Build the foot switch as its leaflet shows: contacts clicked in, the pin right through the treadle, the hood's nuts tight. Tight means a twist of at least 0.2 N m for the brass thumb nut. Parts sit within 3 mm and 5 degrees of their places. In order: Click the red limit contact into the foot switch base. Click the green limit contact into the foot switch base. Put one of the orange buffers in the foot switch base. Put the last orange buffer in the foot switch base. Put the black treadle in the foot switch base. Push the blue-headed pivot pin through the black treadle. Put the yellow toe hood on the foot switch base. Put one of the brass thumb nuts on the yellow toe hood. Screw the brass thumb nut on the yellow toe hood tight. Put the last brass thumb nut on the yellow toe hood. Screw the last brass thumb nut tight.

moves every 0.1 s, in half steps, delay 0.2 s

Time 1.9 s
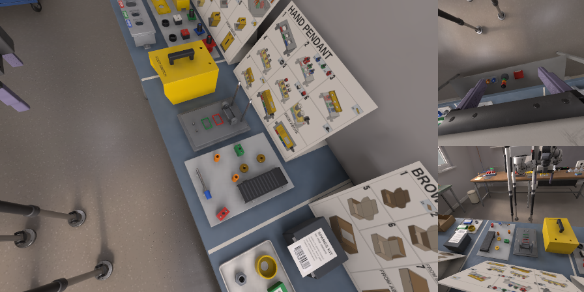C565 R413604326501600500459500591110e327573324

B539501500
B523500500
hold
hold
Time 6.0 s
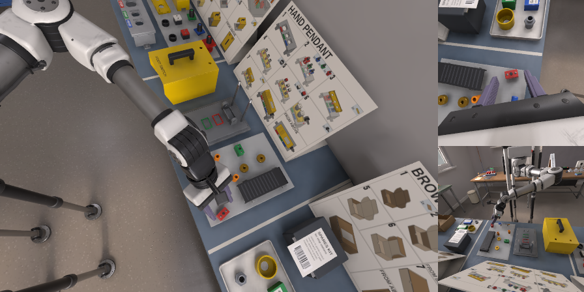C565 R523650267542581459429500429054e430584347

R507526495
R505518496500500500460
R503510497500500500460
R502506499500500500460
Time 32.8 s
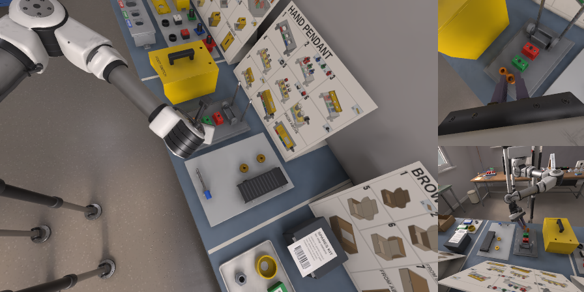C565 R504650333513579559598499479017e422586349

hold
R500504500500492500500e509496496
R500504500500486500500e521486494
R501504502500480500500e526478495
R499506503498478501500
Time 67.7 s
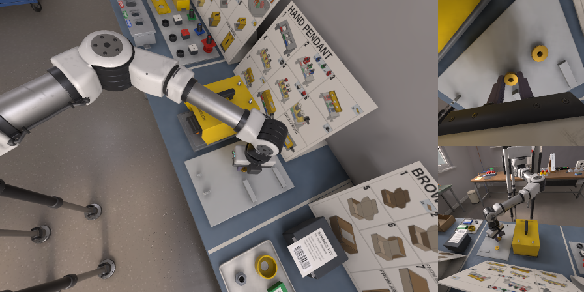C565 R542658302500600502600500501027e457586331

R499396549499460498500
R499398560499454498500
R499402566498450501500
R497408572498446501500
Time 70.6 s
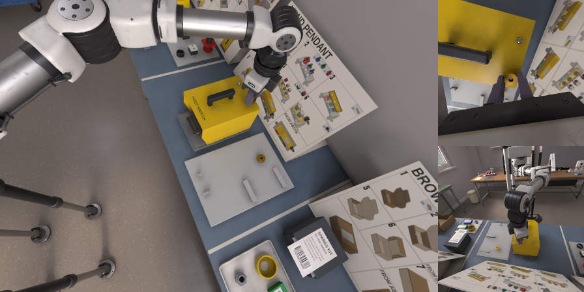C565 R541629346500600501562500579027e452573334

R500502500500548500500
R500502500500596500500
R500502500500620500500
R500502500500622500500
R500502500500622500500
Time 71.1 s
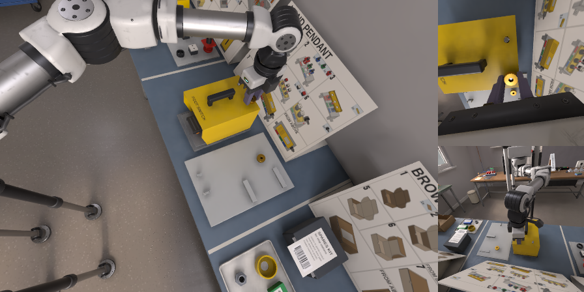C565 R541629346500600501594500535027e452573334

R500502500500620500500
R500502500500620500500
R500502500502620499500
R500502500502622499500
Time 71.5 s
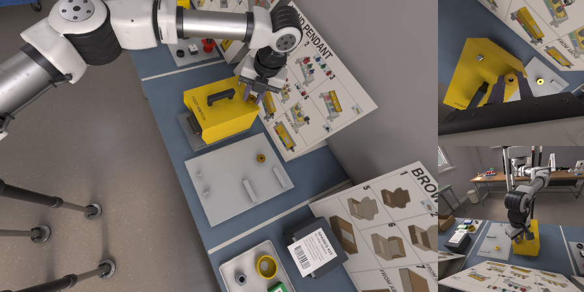C565 R541630346499600501588501452027e452574334

R500502500500622500500
R500502500500622500500
R500502500500620500500
R500502500500620500500
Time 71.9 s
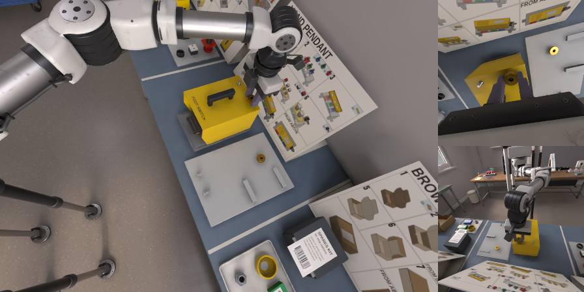C565 R542630346500600501520501402027e451575335

R500502500500622500500
R500502500500622500500
R500502500502620499500
R500502500502620499500
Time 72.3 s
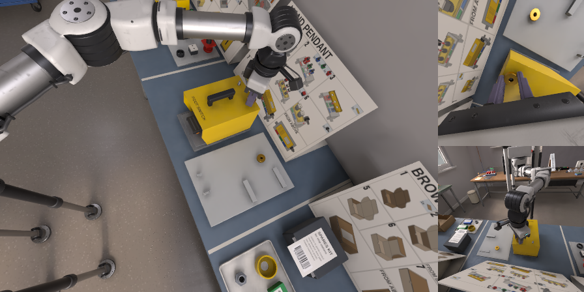C565 R542630346500600501447500415027e452575335

R500502500502622499500
R500502500502622499500
R501502502502620499500
R501502502502620499500
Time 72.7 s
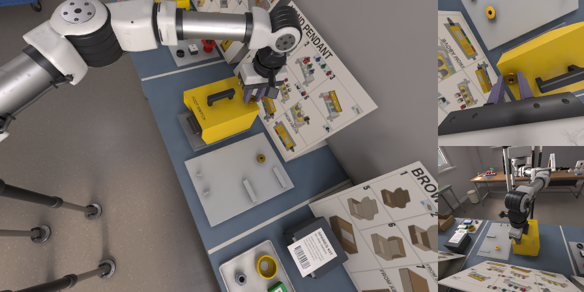C565 R541630345500600500401500486027e452575335

R501502502502622499500
R500502500502622499500
R500504500502614499510
R500504500502584499508
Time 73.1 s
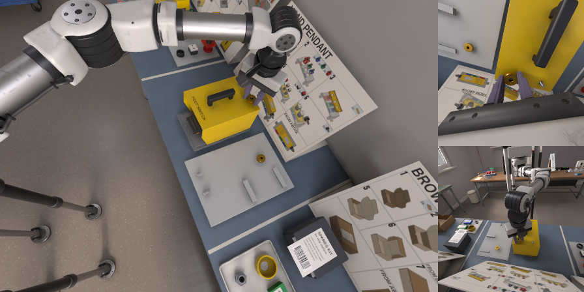C565 R541630345500600501425499566027e452576335

R501504502500550500500
R501502502500524500500
hold
R500500500
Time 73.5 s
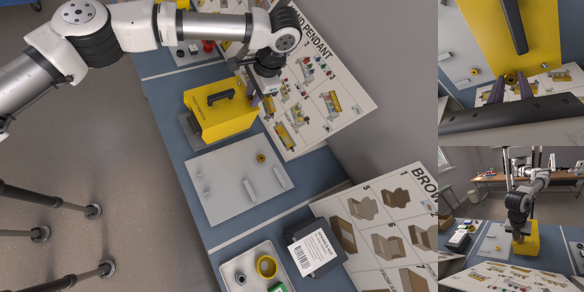C565 R541630346500600500470499595035e452576335

hold
hold
hold
R500500500500450500500
R500498500500400500500
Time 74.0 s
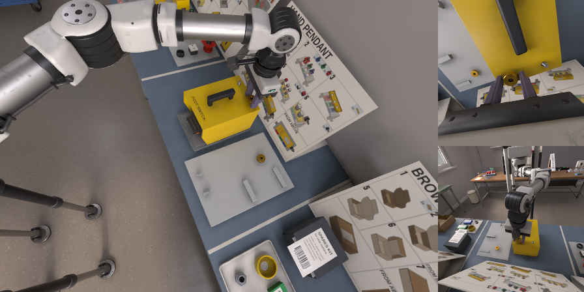C565 R541630346500600501470499596035e452576335

R500498500500376500500
R500500500500376500500
R500502500500376500500
R500500500499376498500
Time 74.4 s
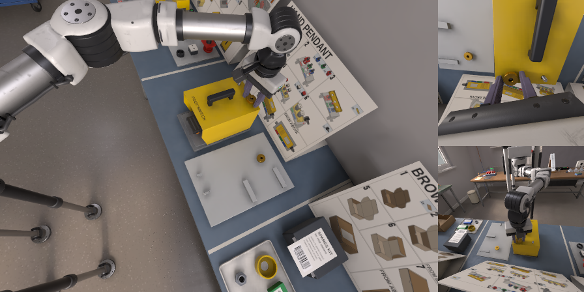C565 R541630346500600501417499556035e452575335

R500500500499376498500
R500500500497374499500e503506501
R500500500498374501500
R500500500500376500500
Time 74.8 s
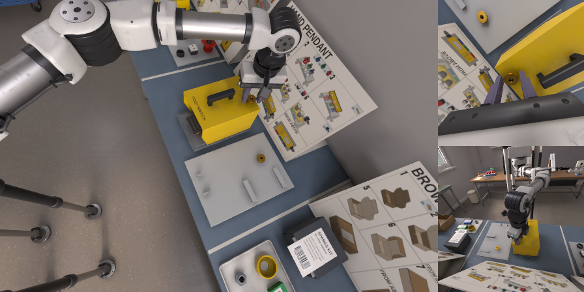C565 R541630346500600501404500471035e451575335

R500500500500376500500
R499500498500376500500
R500500500500376500500
R500500500499376498500
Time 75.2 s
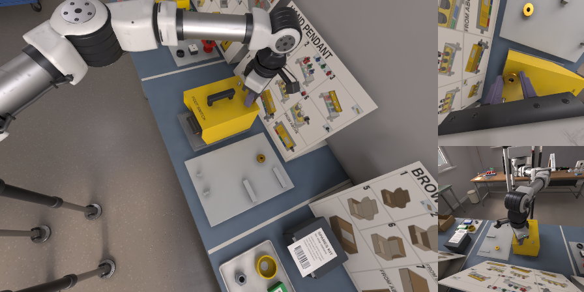C565 R541630346500600501463501407035e452575335

R500500500499374498500
R500500500500374500500
R500500500500376500500
R500500500500376500500
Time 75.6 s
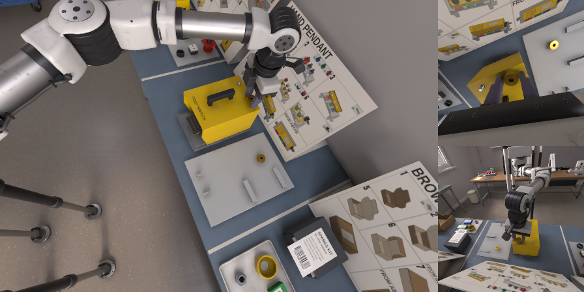C565 R541630346500600501549501413035e451574335

R500500500500376500500e502502499
R500500500500376500500
R500500500499374498500
R500500500499374498500
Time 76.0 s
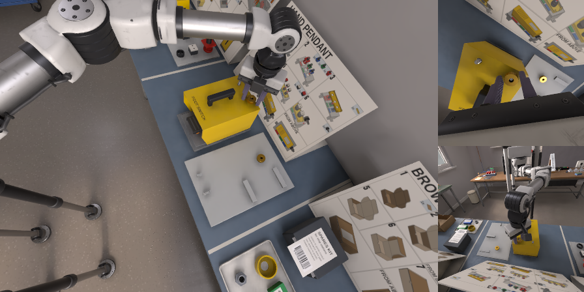C565 R541630346500600501599501483035e452574335

R500500500498376501500
R500500500498380501465
R500500500500400500500
R498500501500426500500
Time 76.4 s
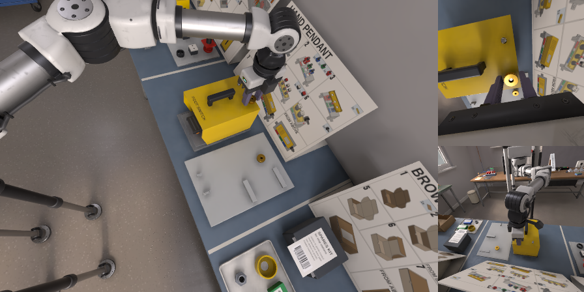C565 R541630346500600501582499558035e451573335

R500500500500460500500
hold
hold
hold
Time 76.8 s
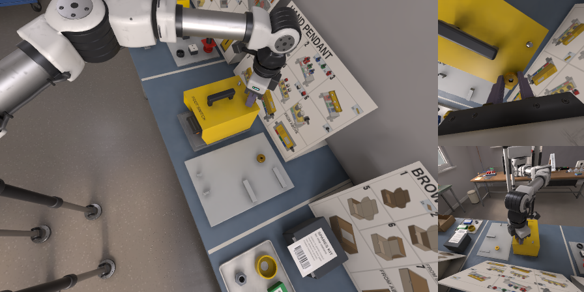C565 R541630346500600501539499592027e451573335

R500500500500500500500
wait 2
R500500500500550500500
R500500500500600500500
R500500500500622500500
R500500500500624500500
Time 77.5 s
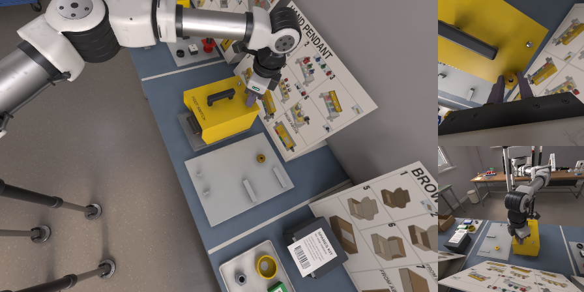C565 R541630346500600501559499581027e451573335

R500500500500624500500
R500500500502624499500
R500500500502624499500
R500500500500626500500
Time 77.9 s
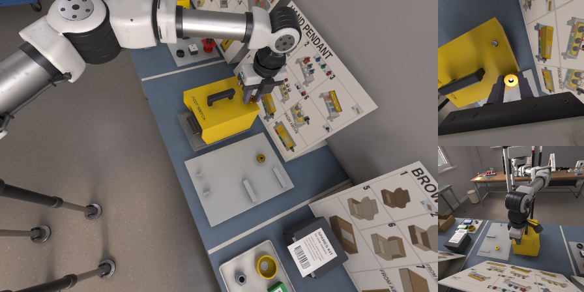C565 R541630346500600501600500506027e451574335

R500500500500626500500
R500500500502626499500
R500500500502624499500
R498500501502624499500
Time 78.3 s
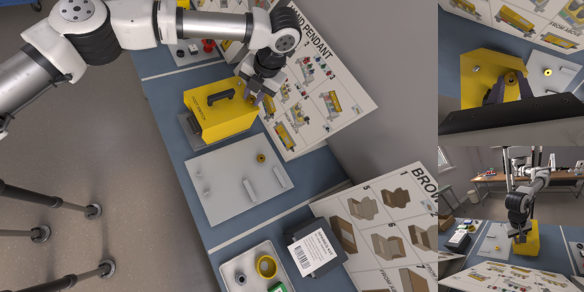C565 R542630346500600501575500434027e452574335

R498500501501624502500
R498500501503624501500
R498500501502624499500
R498500501502626499500
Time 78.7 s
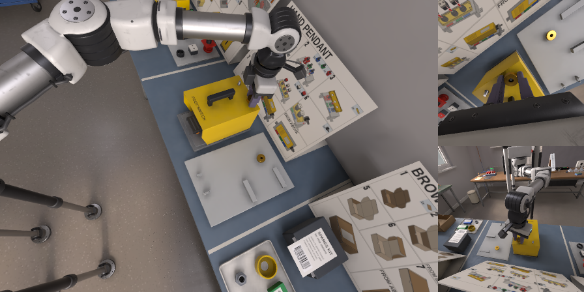C565 R542630345500600500485500401027e451575335

R498500501502626499500
R498500501502624499500
R499500503502624499500
R499500503502624499500
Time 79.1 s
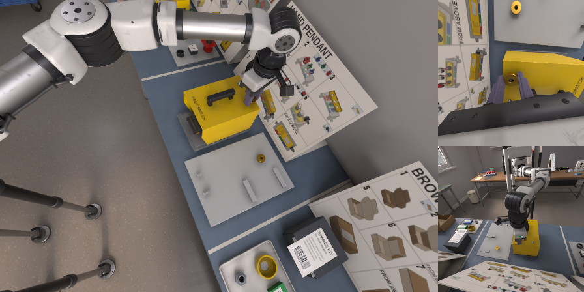C565 R542630345500600500419500441027e451575335

R499500503502624499500
R501500502502624499500
R501500502502626499500
R501500502502622499510
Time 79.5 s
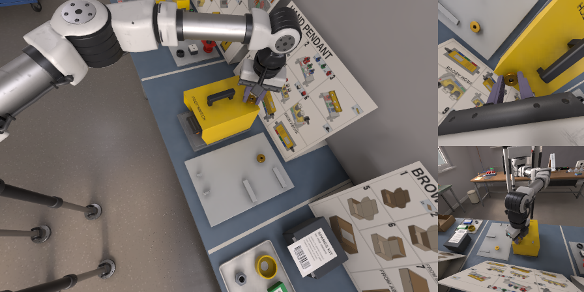C565 R541630345499600500407499536027e452576335

R501500502502600499508
R501500502501574497500
R501500502501540497500
R500500500500514500500
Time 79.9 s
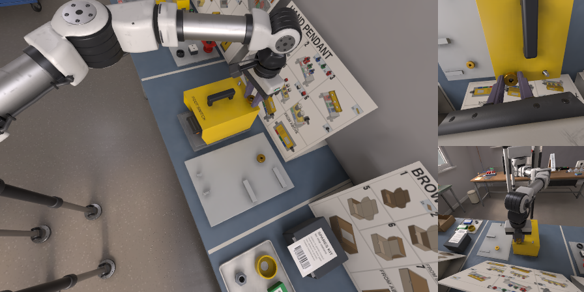C565 R541630345499600501454499589027e452576335

hold
R500500500500500500500
hold
R500500500
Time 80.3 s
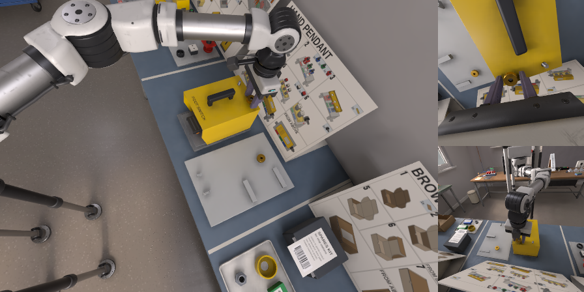C565 R541630346500600501470499596035e451576335

hold
hold
R500500500500450500500
R500500500500400500500
R500500500500378500500
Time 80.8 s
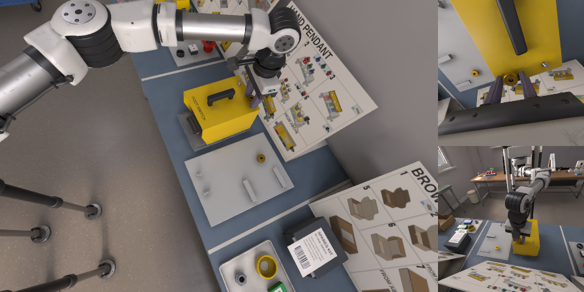C565 R541630346500600501468499595035e451576335

R500500500500376500500
R500500500500376500500
R500500500499376498500e501504502
R500500500499376498500
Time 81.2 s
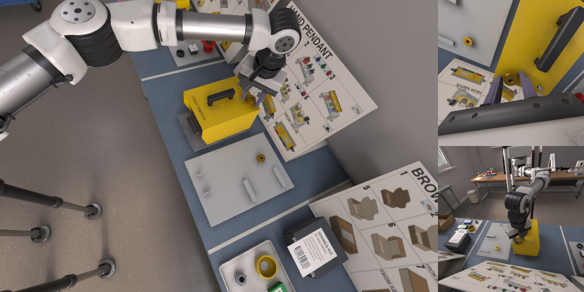C565 R541630346500600501407499537035e451575335

R500500500497374499500
R500500500498374501500
R500500500500376500500
R500500500500376500500
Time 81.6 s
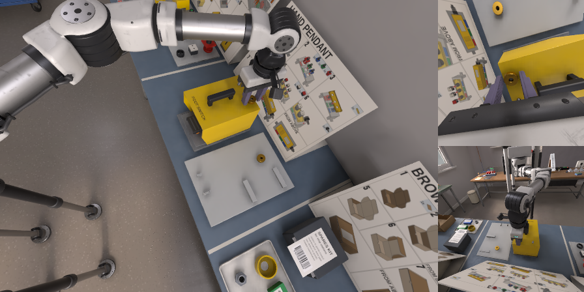C565 R541630346500600501413500450035e451576335

R500500500499376498500
R500500500499376498500
R500500500500376500500
R500500500498374501500e504502499
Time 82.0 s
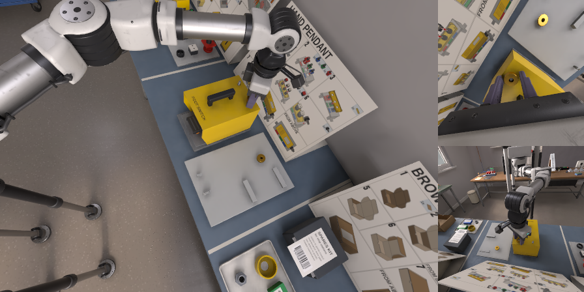C565 R541630346500600501484501401035e451575335

R500500500498374501500
R500500500500376500500
R500500500500376500500
R500500500500376500500
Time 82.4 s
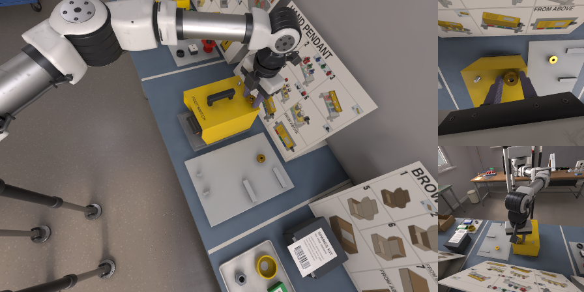C565 R541630346500600500567501426035e452575335

R500500500500374500500
R500500500500376500500
R500500500500376500500e500502500
R500500500500376500500
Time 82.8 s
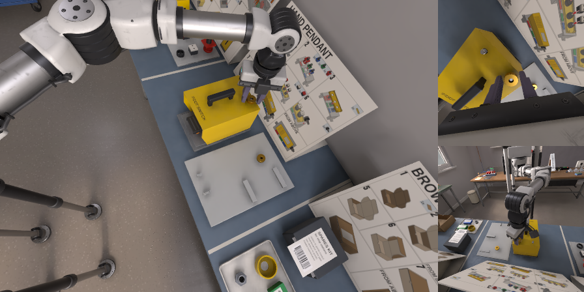C565 R542630346500600501599500517035e451574335

R500500500500378500465
R500500500500400500500
R500500500500426500500
R500500500500460500500
